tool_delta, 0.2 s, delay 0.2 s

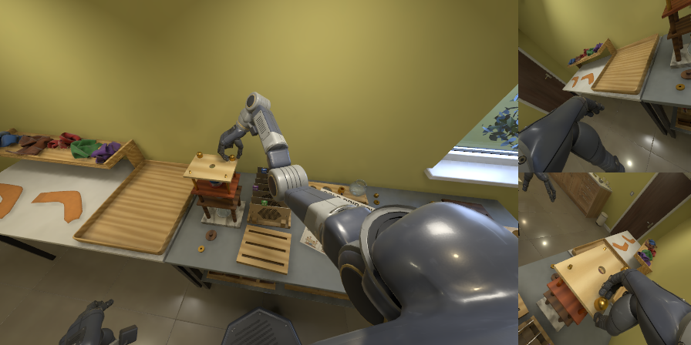R -112 475 553, 0 100 0, -99 0 -17, 31, tips 15 24 124, 24 70 125, 6 70 126, -10 40 66, -21 39 59. L -383 607 28, -9 99 10, 67 13 -73, 96, tips 15 12 123, 21 -106 124, 4 -106 125, -13 -107 122, -28 -104 102. Base. Head -26 46. Camera 861, 0 72 70, 100 0 0

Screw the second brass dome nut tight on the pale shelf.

R501500500500500481499t500501499i500500500m500500500r500500499l500500500 L500500500 B500500500
